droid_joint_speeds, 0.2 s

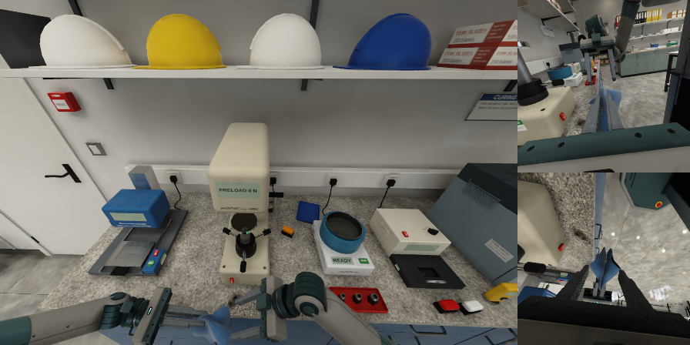R joints 13 22 -49 135 46 -82 159, 321 69 1010, 0 70 -72, -100 0 0, 70. L joints 21 68 -76 109 163 -43 -134, 320 182 990, -1 -98 -18, -100 1 0, 12. Torso joints 915. Camera 142 4 1659, 83 2 -56, 3 -100 0

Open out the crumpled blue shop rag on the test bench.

[0.19, -0.56, -0.18, -0.10, -0.34, -0.80, 0.26, 0.45, 0.00, 0.00, 0.00, 0.01, 0.00, 0.01, 0.00, 0.93, 0.000]
